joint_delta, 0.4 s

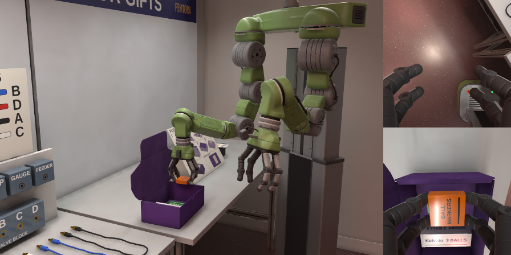R joints -4 -12 25 95 126 140 1, 417 -175 119, -1 0 -100, -63 78 0, 45, tips 18 -30 146, 18 30 146, -18 30 146, -18 -30 146. L joints 27 -25 79 65 136 135 -165, 476 370 286, 26 1 -97, 0 -100 -1, 70, tips 19 43 147, 18 -42 147, -18 -43 147, -18 43 147. Torso joints 841. Base. Camera 1100 1151 635, -47 -86 -20, -88 48 0

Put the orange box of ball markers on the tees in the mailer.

R484570483444517481530485t500511497i500484496m500484496r500516496 L502497502502501502498501t500501500i500500500m500500500r500500500 B500500500
